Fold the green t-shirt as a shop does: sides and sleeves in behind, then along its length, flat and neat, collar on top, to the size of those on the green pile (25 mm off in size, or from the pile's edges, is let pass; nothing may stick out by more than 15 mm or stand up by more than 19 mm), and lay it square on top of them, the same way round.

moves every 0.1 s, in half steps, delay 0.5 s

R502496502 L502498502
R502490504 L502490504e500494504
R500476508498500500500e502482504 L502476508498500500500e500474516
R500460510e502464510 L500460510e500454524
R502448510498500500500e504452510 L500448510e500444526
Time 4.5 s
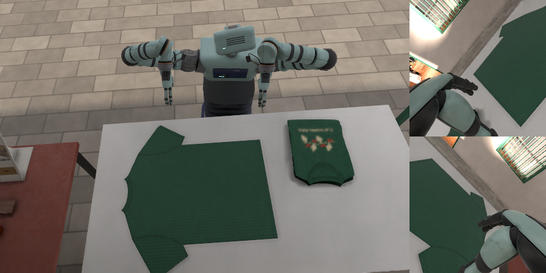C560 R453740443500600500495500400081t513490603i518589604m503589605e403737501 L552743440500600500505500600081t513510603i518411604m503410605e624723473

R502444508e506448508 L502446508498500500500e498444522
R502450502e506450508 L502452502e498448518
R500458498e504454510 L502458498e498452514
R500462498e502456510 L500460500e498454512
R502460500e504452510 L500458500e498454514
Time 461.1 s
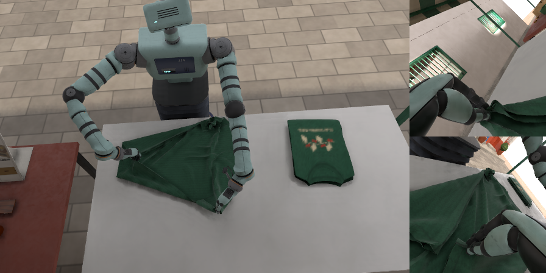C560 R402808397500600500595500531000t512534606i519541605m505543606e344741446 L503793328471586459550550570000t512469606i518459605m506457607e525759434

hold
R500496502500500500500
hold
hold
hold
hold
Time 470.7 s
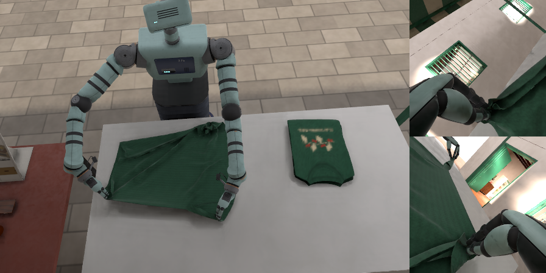C560 R375804350523595477564468430000t512534606i519541605m505543606e346756446 L503801323477579443531562572000t512469606i518459605m506457607e522768436

L500496508498498500500
hold
hold
hold
L502494508
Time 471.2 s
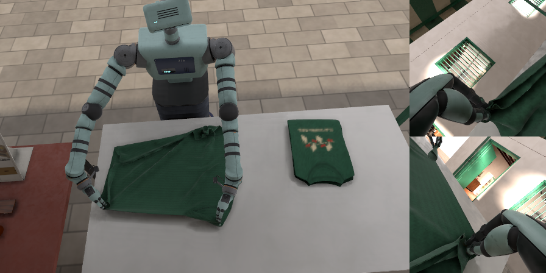C560 R372811340525591468554460426000t512534606i519541605m505543606e358762440 L503804321480576438524565572000t512469606i518459605m506457607e518765435

R502494506
R504494508e498510504
Re500510504 Le500498498
Le496482492
hold
hold
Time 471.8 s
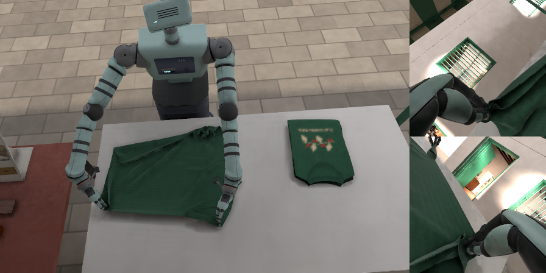C560 R371811340524592468554460426000t512534606i519541605m505543606e359762439 L503804321480575437523566572000t512469606i518459605m506457607e518763435

hold
hold
hold
hold
R502492506 L504490508e502504502
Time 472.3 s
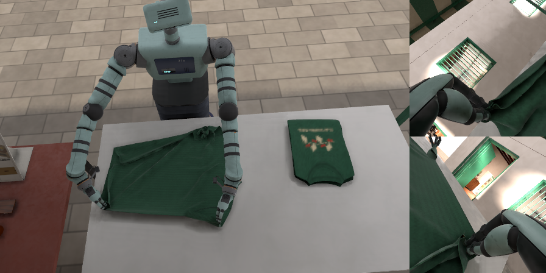C560 R372811340524592468554460426000t512534606i519541605m505543606e358763440 L503804321480575437523566571000t512469606i518459605m506457607e518763434

R502480508502504502500 L504474508506504498500e510522508
R502468510504504504500 L498458510510506498500e520524510
R504464512506504504500 L496454512512506498500e524508506
R504464514506504504500 L494454512512506498500
R504468516506504506500 L496456512512506496500
R504468514506504506500 L498456512512508496500
R502470516506504504500 L500460512512508498500
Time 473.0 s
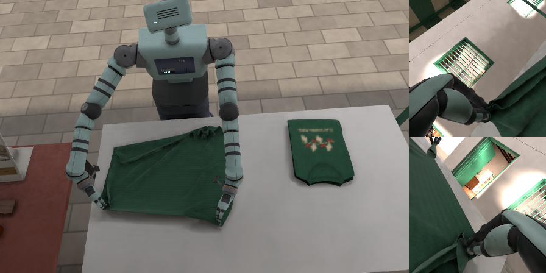C560 R372809341523592469553461425000t512534606i519541605m505543606e356763441 L504801321480577440526563573000t512469606i518459605m506457607e519765435

R502472518506504504500 L498462514512506498500
R504472518506504504500 L498464518512506496500
R504472518506504504500 L500464520514508494500
R504474520506504506500 L498464526514510494500
R504474522506504506500 L500466530514510492500
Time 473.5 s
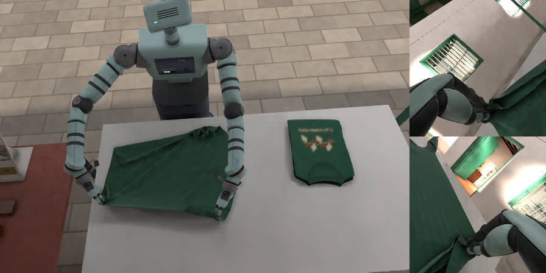C560 R372801344517595474552468421000t512534606i519541605m505543606e348756445 L502790323480585451533553578000t512469606i518459605m506457607e524764435

R504476526508504504500 L500470534516510492500
R504476528508506504500 L501472538516510494500
R504478526508506504500 L501476538514510494500
R504480526508504504500 L501478536514510494500
R504482528506504504500 L503480536514508494500
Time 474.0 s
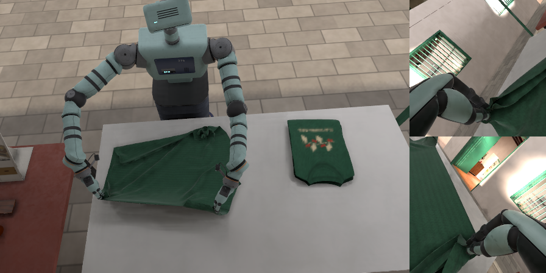C560 R373795348512597478550475417000t512534606i519541605m505543606e343747448 L502782328481591463541542581000t512469606i518459605m506457607e527760434

R504486528508504504500 L503484536512508494500
R504486528508504504500 L503486536510510494500
R502488530506504504500e496474504 L503486538510510494500
R504488530506506504500e496476506 L501486540512508492500
R502490530508506504500 L501488540512508492500
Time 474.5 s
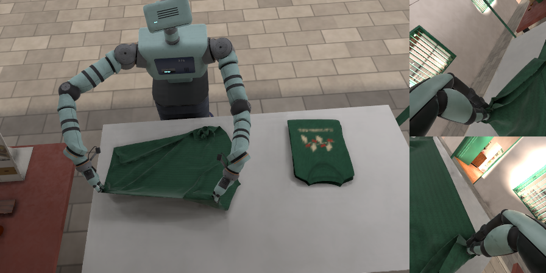C560 R374790355508598485546483413000t512534606i519541605m505543606e339739451 L502776337486596477551527582000t512469606i518459605m506457607e532759435

R502492532508504504500 L503492540512508494500
R502494530508504502500 L503494538510508496500
R504494518 L502494524506506498500
L502496510
L500498504
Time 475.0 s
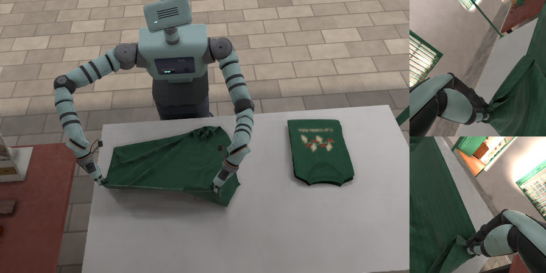C560 R374788363504599490542490410000t512534606i519541605m505543606e336732455 L502773347492599487558515580000t512469606i518459605m506457607e536759436

R500496502
hold
hold
hold
hold
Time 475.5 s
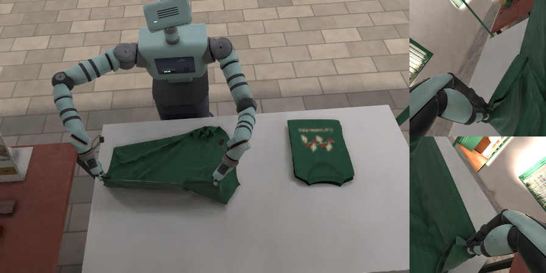C560 R374788367502600495541494409000t512534606i519541605m505543606e334730457 L503772353494600493562509578000t512469606i518459605m506457607e538759437

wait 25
R502498516502502502500 L498498524502504498500
R502502530504504504500 L495502544504510496500
R504502534 L493504550506510494500
R504504534504502502500 L493506550506510494500
R502506532504502502500 L495508548506510496500
R502506530504504502500 L495512546506510496500
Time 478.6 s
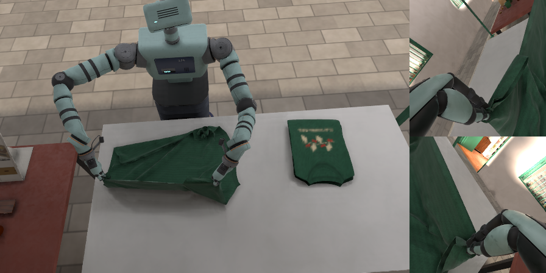C560 R374787367503600495541494409000t512534606i519541605m505543606e334730457 L503773353494600493562509578000t512469606i518459605m506457607e538759437

R502508528504502502500 L495512546506510496500
R502508528504502502500 L495514546506510498500
R502510530504502502500 L495518546504508498500
R502512530504502502500 L495520544504508498500
R502514528504500502500 L495524542504508498500
